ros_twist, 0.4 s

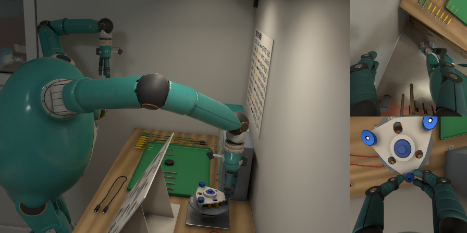R 506 -461 101, 0 1 -100, 58 82 1, 18, tips 0 -18 145, 12 17 146, -12 17 146. L 253 376 298, 0 0 -100, 0 -100 0, 126, tips 0 75 145, 12 -74 147, -12 -74 147. Base. Camera -51 -1385 691, 34 89 -31, 94 -34 7

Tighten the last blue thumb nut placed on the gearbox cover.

right_twist: {linear: {x: 0.005, y: 0.001, z: 0.000}, angular: {x: -0.01, y: -0.01, z: 1.98}}
right_gripper: {position: 0.022}
right_thumb: {thumb_x: 0.000, thumb_y: -0.005, thumb_z: 0.000}
right_index: {index_x: 0.000, index_y: 0.003, index_z: 0.000}
right_middle: {middle_x: 0.000, middle_y: 0.006, middle_z: 0.000}
left_twist: {linear: {x: 0.000, y: 0.000, z: 0.000}, angular: {x: 0.00, y: 0.00, z: 0.00}}
left_gripper: {position: 0.126}
left_thumb: {thumb_x: 0.000, thumb_y: 0.000, thumb_z: 0.000}
left_index: {index_x: 0.000, index_y: 0.000, index_z: 0.000}
left_middle: {middle_x: 0.000, middle_y: 0.000, middle_z: 0.000}
cmd_vel: {linear: {x: 0.000, y: 0.000}, angular: {z: 0.000}}
